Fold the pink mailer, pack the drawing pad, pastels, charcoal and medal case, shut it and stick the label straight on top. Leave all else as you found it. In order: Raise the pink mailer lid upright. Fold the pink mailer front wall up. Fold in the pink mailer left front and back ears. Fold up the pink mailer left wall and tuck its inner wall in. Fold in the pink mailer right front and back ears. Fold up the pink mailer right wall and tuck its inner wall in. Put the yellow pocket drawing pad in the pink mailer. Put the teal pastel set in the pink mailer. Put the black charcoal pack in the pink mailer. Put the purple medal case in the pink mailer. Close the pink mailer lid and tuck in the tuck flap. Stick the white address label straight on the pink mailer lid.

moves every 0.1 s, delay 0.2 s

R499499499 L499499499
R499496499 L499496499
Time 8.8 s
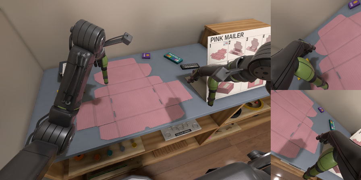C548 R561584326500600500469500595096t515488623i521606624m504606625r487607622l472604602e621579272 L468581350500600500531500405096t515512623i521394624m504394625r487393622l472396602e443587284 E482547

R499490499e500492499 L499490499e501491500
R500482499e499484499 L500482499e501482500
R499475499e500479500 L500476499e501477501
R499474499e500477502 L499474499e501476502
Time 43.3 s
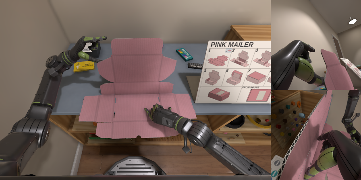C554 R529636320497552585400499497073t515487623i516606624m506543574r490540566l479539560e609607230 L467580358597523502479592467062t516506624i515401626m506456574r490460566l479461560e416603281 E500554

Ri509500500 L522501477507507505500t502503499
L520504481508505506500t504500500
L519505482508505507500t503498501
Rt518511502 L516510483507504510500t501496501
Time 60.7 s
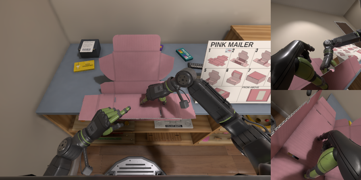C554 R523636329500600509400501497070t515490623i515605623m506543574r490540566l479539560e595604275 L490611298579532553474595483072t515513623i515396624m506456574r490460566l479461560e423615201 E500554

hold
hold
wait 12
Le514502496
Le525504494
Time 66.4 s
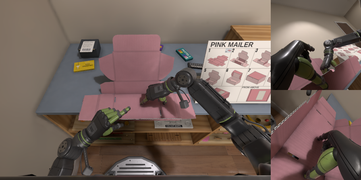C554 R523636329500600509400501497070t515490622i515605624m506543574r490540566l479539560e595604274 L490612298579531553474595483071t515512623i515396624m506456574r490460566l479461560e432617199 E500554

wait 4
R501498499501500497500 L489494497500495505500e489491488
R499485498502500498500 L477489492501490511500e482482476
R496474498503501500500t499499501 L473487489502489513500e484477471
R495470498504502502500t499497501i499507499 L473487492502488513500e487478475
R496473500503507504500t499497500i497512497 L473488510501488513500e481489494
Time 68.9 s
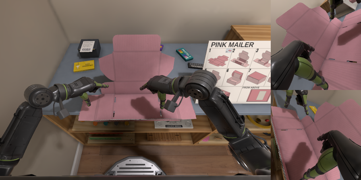C554 R518609319486599505432486572072t515488623i515606624m506543574r490540566l479539560e593609267 L456618329527594520432533435071t515512623i515396624m506456574r490460566l479461560e399610240 E500554

R498501489491515502500e484509497 L467518529483499507500
R498500490492514502500 L476513521488499505500
R497500491492514502500 L490504509495500502500
R497500490491515502500
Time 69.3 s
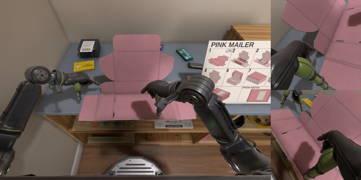C554 R517610314481598495450495587072t515488623i515606624m506543574r490540566l479539560e588613265 L441627341518598495431509428071t515512623i515396624m506456574r490460566l479461560e396603257 E500554

R497499490491515503500
R497499491491514503500e488503503
R497500493491514502500e494499507 L501500499
R497500494491515502500e498496510
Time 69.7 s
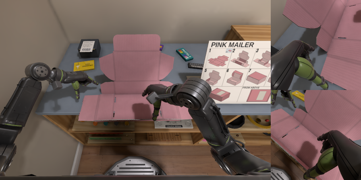C554 R515610310475596487471506596072t515488623i515606624m506543574r490540566l479539560e581616265 L440627342517598493431507428071t515512623i515396624m506456574r490460566l479461560e397602260 E500554

R497499493491515502500e499496509
R498499493492514502500e498496509
R498500493492514503500e497497507
R496509496494511502500e505497504
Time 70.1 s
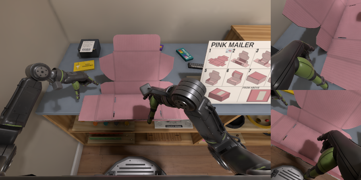C554 R513610307468593480493519598072t515488623i515606624m506543574r490540566l479539560e579615268 L440627342517598493431507428071t515512623i515396624m506456574r490460566l479461560e397602260 E500554

R494522500497504501500e517494499
R493531503e519496492
R493533503e511502487
R495531504e506505485
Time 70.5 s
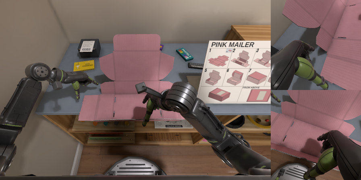C554 R510617306464590477505526596072t515488623i515606624m506543574r490540566l479539560e582613270 L440627342517598493431507428071t515512623i515396624m506456574r490460566l479461560e397602260 E500554

R498529504e505504486
R500525503
R501520501
R501512500
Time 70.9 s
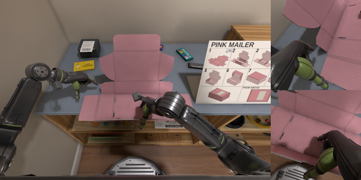C554 R508630308464590477504526596072t515487623i515606624m506543574r490540566l479539560e586614264 L440627342517598493431507428071t515512623i515396624m506456574r490460566l479461560e397602260 E500554

hold
Rt500502501
hold
Rt500503501i499501499
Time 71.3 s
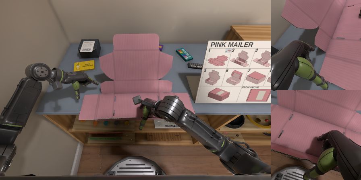C554 R508633309463591480504523597073t515487622i516605624m506543574r490540566l479539560e587615263 L440627342517598494431507428071t515512623i515396624m506456574r490460566l479461560e397602261 E500554

hold
Ri498501499
Rt499504501i498502499 L502500501
Ri498503499
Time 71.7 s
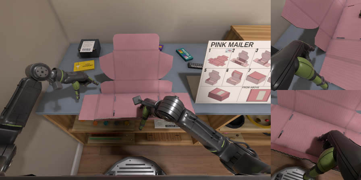C554 R508633309463591480504523597072t516486622i516604624m506543574r490540566l479539560e587615262 L440627342517598493431507428071t515512623i515396624m506456574r490460566l479461560e397602261 E500554

R501508499t499504501
Ri498503498
hold
Rt500501500i498503499
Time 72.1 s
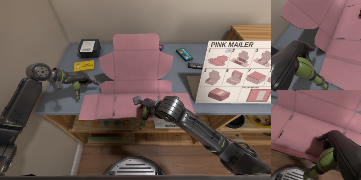C554 R508633309463591481504523597070t515489623i516605624m506543574r490540566l479539560e587615262 L441627342517598493431507428071t515512623i515396624m506456574r490460566l479461560e397602261 E500554

Rt500502500
Rt500503500i498504498
hold
hold
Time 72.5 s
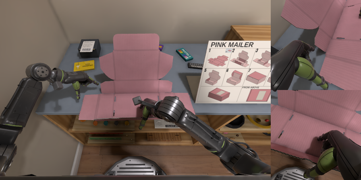C554 R508633309463591481504522597069t515490623i515605624m506543574r490540566l479539560e587615262 L441627342517598494431507428071t515512623i515396624m506456574r490460566l479461560e397602261 E500554

hold
Rt500501501
Ri498503499
hold
Rt500501500
hold
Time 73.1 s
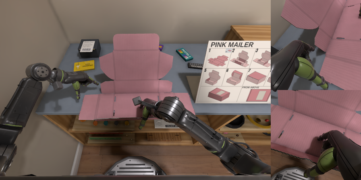C554 R508633309463591481504522597068t515491623i515606624m506543574r490540566l479539560e587615262 L441627342517598494431507428071t515512623i515396624m506456574r490460566l479461560e397602261 E500554

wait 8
Ri497504498
hold
hold
Ri498504498
Rt501500500
hold
hold
hold
hold
hold
Rt499500500
hold
hold
Ri498505498
hold
hold
hold
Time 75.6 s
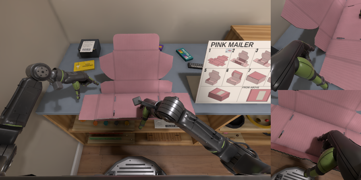C554 R508633309463591481504522597068t516492623i515606624m506543574r490540566l479539560e587615262 L441627342517598494431507428071t515512623i515396624m506456574r490460566l479461560e397602261 E500554

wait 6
Ri499504498 L514505505500499500500
L527509507
L526506502
L519502493500500500500
L510498483502499498500i501497499
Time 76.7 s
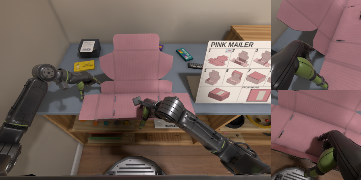C554 R508633309463591481504522597068t516492623i515606623m506543574r490540566l479539560e587615262 L446629344517598494432508427071t515512623i514397624m506456574r490460566l479461560e400604263 E500554

L507495475503499497500
L510493474504499502500
L517492477505499507500i501497499
Ri498502499 L523493481505500510500i502497499e505506495
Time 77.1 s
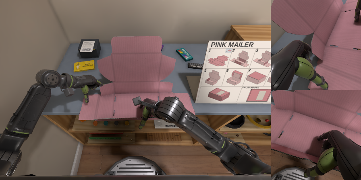C554 R508633309463591481504522598068t516492623i515606623m506543574r490540566l479539560e587615262 L452629337520598497433511427071t515512623i515396624m506456574r490460566l479461560e399606256 E500554

Ri498501499 L527495486504500509500
Ri498499500 L527498493504500504500
Ri498498500 L525501499505500500500
Ri498497501 L525504504505497498500
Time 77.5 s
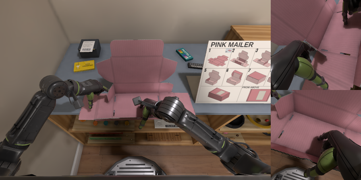C554 R508633309463591481504522598068t516492623i515606623m506543574r490540566l479539560e587615262 L460626328508600504433508427071t515512623i515395624m506456574r490460566l479461560e400608253 E500554

Ri498495502 L524505508504493496500i501495498
Ri498494502 L521506509504492496500
Ri498493502 L515505510504493497500i500495498
Ri498493502 L508503507502496499500i500495498
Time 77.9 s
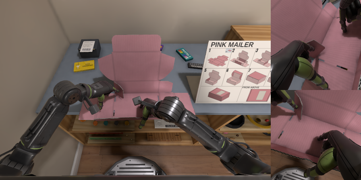C554 R508633309463591481504522598067t516492623i515605624m506543574r490540566l479539560e587615262 L471627329510599512437515424071t515512623i516396624m506456574r490460566l479461560e408613253 E500554

hold
hold
Ri498494501
Ri498495501
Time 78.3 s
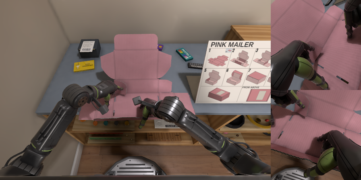C554 R508633310463591481504522598066t516492623i515603625m506543574r490540566l479539560e587615262 L475628332511598516443519420072t515512623i516394624m506456574r490460566l479461560e413616252 E500554

L499499500i499496498
Ri498497500 L493497495498504501500
Ri498498500 L485495491496508503500i499497498
L475492492494508505500
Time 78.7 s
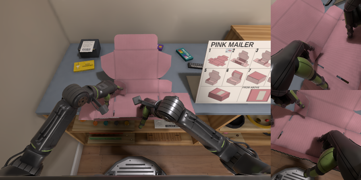C554 R508633310463591481504522597066t516492623i516602625m506543574r490540566l479539560e587615262 L475628332511598516443519420072t515512623i516394624m506456574r490460566l479461560e412616252 E500554

Ri497499500 L469491496493507505500
Ri497500500 L466493504493505500500i500498499
L469495509495502494500i500499500
Ri497500500 L483493499502501491500
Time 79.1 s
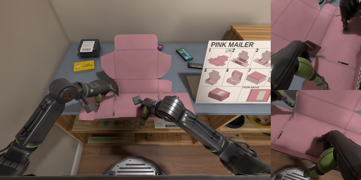C554 R508633310463591481504522597066t516492623i516602625m506543574r490540566l479539560e587615262 L464625328506600507433510426072t515512623i515395624m506456574r490460566l479461560e402609254 E500554

Ri498500500 L497489486510502491500e492502467
Ri498501499 L504487479513503491500e495504459
L504487478514503490500
L503489478514503490500
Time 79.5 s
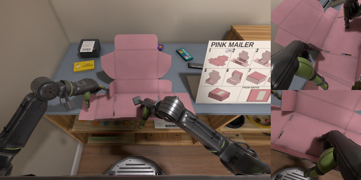C554 R508633309463591481504522597067t516492623i515603624m506543574r490540566l479539560e587615262 L457622327518598510432520429072t515512623i515394624m506456574r490460566l479461560e396607246 E500554

Ri498500500 L504491476512503492500
L507501468508502495500
Ri498500499 L512511463
L523511476e517508476
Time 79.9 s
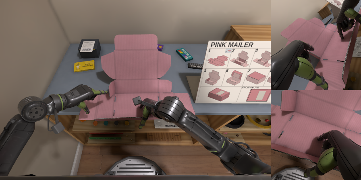C554 R508633310463591481504522598067t516492623i515605624m506543574r490540566l479539560e587615262 L459617317532590529434543439072t515512623i515394624m506456574r490460566l479461560e395606227 E500554

L530506493
Ri498501499 L521502501
L508501502
hold
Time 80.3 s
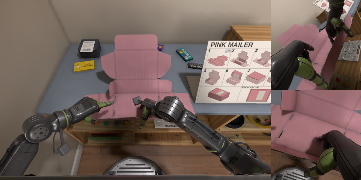C554 R508633310463591481504522597067t516492623i515604624m506543574r490540566l479539560e587615262 L467620307534589531434546441072t515512623i515394624m506456574r490460566l479461560e401609216 E500554

L500500501
Ri497503498
hold
Ri497504498
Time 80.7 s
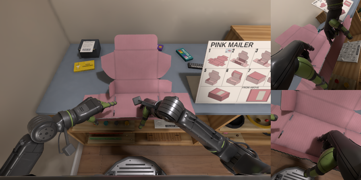C554 R508633309463591481504522597067t516492623i515604624m506543574r490540566l479539560e587615262 L469620307534589531434546441072t515512623i515394624m506456574r490460566l479461560e402610217 E500554

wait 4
L506500505
Ri497504498 L511500510
L508496519500498500500
L504493526500497500500
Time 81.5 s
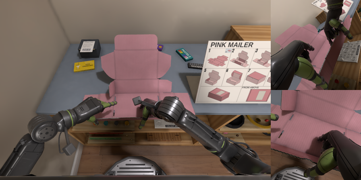C554 R508633309463591481504522597067t516492623i515605624m506543574r490540566l479539560e587615262 L470621308534589531434546441072t515512623i515394624m506456574r490460566l479461560e403611218 E500554

Rt500499500 L508492528499496500500
Rt500497500i498504498 L513492526499496500500
Rt500496500 L518493521500496500500t500498501
L521496516500496500500t500497501
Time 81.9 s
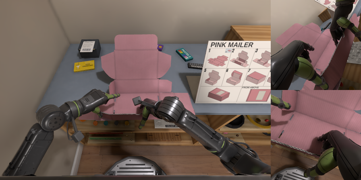C554 R508633309463591481504522597068t516492623i515605624m506543574r490540566l479539560e587615262 L473618317533589532436545438074t515514622i515394624m506456574r490460566l479461560e408616229 E500554

Rt500499500i498505498 L521498510500493500500t500496501e533514507
L520499506500490500500
L519501502500489500500t500495501
L518502499500489500500t501497501e530508490
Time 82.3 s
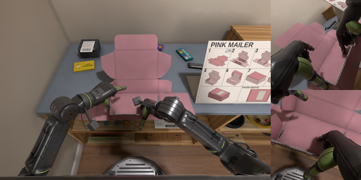C554 R508633309463591481504522597071t515488623i515605624m506543574r490540566l479539560e587615262 L481616324530589534441545433074t515514622i515394624m506456574r490460566l479461560e419621237 E500554

L516503495500489500500t502500500e519505489
L512504494500491500500t502503499e511502489
L507503496500495500500t502505498e506501493
hold
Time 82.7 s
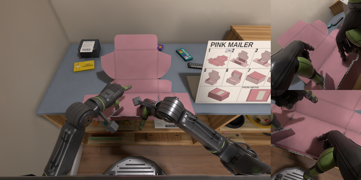C554 R508633309463591481504522597072t515488623i515606624m506543574r490540566l479539560e587615262 L488617323524589539453546424071t514511622i515394624m506456574r490460566l479461560e431625233 E500554

hold
Lt502502499
hold
Rt499501500i497502498 L499500502500501500500
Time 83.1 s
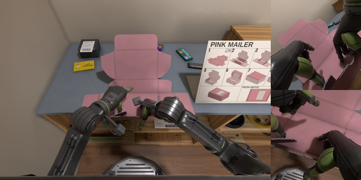C554 R508633309463591481504522598073t515487623i515606623m506543574r490540566l479539560e587615262 L490617322522589540457546422074t514514621i515394624m506456574r490460566l479461560e433625232 E500554

Ri497502499 L494498506500505500500e478495512
L487497509500509500500t501502500e462490520
L480496507500512500500
L476495501499514500500
